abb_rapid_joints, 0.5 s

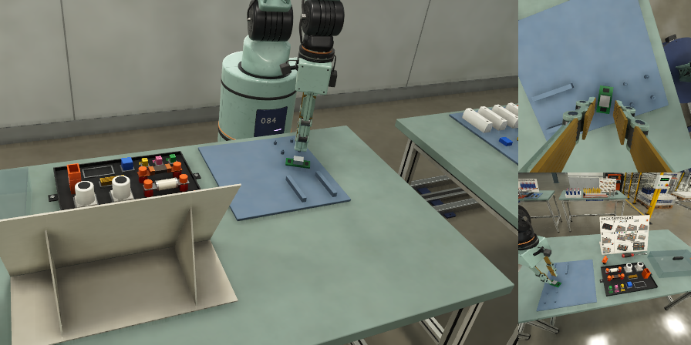R joints 13 23 128 -1 29 106, 583 -128 892, 1 -1 -100, -88 47 -1, 38. Torso joints 5. Base. Camera 1671 -789 1617, -74 37 -56, 38 92 10
MoveAbsJ [12.8,22.5,127.6,-0.9,29.3,106.2], vmax, fine, tool0;
g_MoveTo 38.0;
Set_torso [5.0];
Set_base [0.0,0.0,0.0];

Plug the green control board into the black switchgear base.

MoveAbsJ [13.1,23.9,127.8,-0.2,28.1,105.3], vmax, fine, tool0;
Set_base [0.0,-0.1,0.0];
